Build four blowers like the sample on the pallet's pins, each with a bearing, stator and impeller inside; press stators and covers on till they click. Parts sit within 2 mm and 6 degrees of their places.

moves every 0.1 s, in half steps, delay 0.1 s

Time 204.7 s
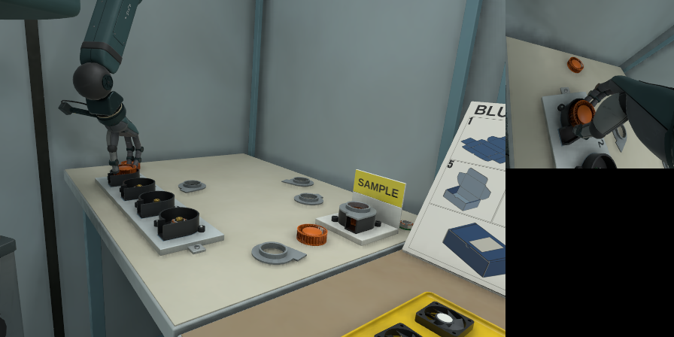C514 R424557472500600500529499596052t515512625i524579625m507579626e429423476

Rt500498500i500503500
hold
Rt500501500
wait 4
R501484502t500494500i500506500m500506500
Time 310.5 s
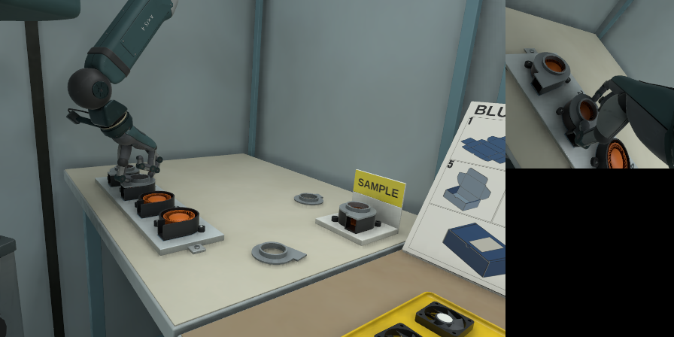C514 R440559449500600500560500580030t515517607i516580609m506544564e456433463

R508490511502500499500m500500506
R507496513m500500506
R505500511502500499500m500500506
Rm500500505
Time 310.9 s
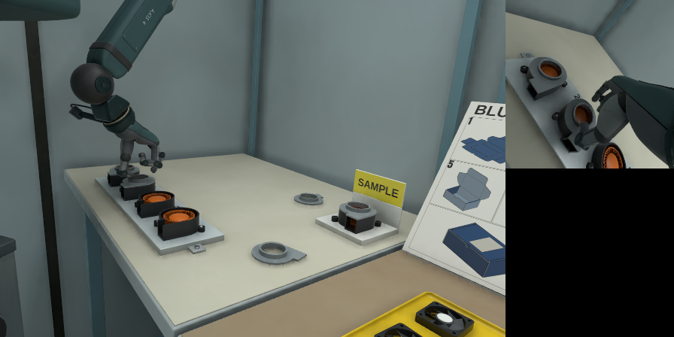C514 R442557451501600501560499580032t515515608i515580609m506544569e456430463

R501500502
hold
Rt500499500
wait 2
R494502492
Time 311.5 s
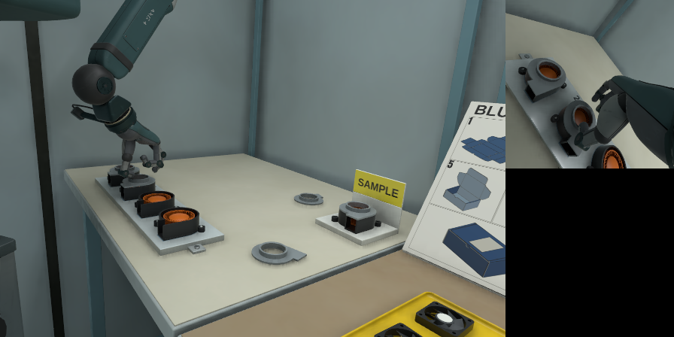C514 R442557452501600501560498580033t515514608i515580609m506544574e456430463

R488504487
R490512490
R497518495
R499516498
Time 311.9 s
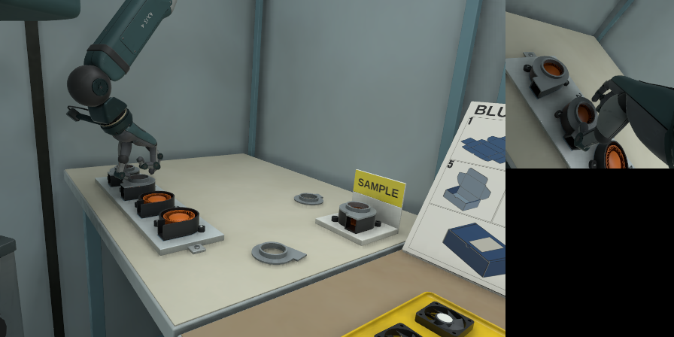C514 R440558450501600501560498580033t515514608i515580609m506544574e455433463

R500512500
R500512500
R500512500i500499500
Rt500500501
